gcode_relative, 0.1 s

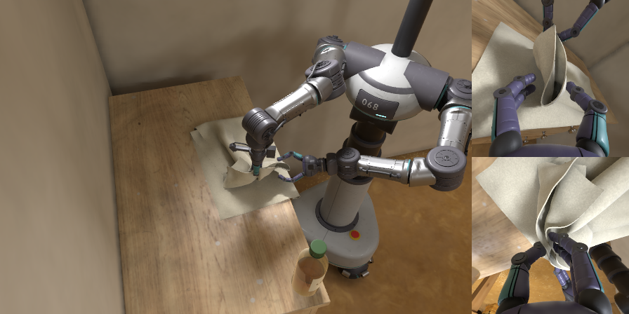R 448 -188 958, 0 0 -100, -91 -42 0, 0, tips 0 -4 96, 8 2 96, -8 3 97. L 386 -145 932, 45 -87 -21, -66 -48 57, 34, tips 0 23 96, 8 -22 97, -8 -22 97. Camera 1003 78 1790, -54 -32 -78, -51 86 0

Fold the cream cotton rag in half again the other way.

T2 G91 G1 X0.0 Y0.0 Z0.0 A0.0 B0.0 C0.0 S25.5
T2 M100 (thumb) 0.0 -1.8 0.0
T2 M100 (index) 0.0 1.5 0.0
T2 M100 (middle) 0.0 1.5 0.0
